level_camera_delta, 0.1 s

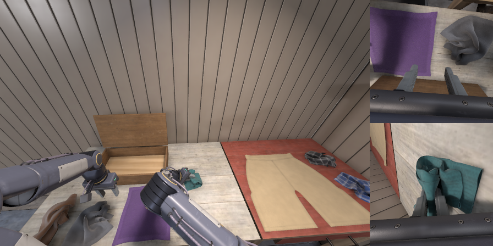R 50 761 479, 70 62 36, -55 79 -27, 13. L -338 575 282, 1 100 0, -100 1 -7, 51. Base. Camera 796, 0 56 83, 100 0 0

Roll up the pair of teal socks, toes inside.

R498503499501498498494 L500500500 B500500500
